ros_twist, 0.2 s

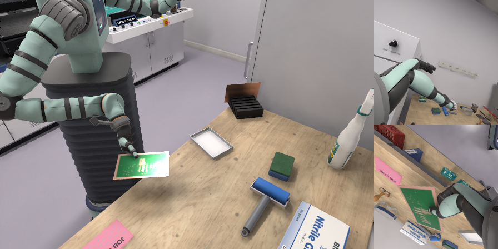R 204 -518 84, 53 -85 -1, 0 1 -100, 0, tips 13 33 104, 17 42 105, 5 42 105. L 501 39 494, -31 -93 -20, -83 37 -41, 81, tips 13 10 103, 18 -89 104, 3 -89 105. Camera 304 -1065 635, 8 78 -62, 99 -10 0

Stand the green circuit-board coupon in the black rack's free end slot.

right_twist: {linear: {x: 0.000, y: 0.000, z: 0.019}, angular: {x: 0.00, y: 0.00, z: 0.00}}
right_gripper: {position: 0.000}
right_thumb: {thumb_x: 0.000, thumb_y: 0.000, thumb_z: 0.000}
right_index: {index_x: 0.000, index_y: 0.000, index_z: 0.000}
right_middle: {middle_x: 0.000, middle_y: 0.000, middle_z: 0.000}
left_twist: {linear: {x: 0.000, y: 0.000, z: 0.000}, angular: {x: 0.00, y: 0.00, z: 0.00}}
left_gripper: {position: 0.081}
left_thumb: {thumb_x: 0.000, thumb_y: 0.000, thumb_z: 0.000}
left_index: {index_x: 0.000, index_y: 0.000, index_z: 0.000}
left_middle: {middle_x: 0.000, middle_y: 0.000, middle_z: 0.000}
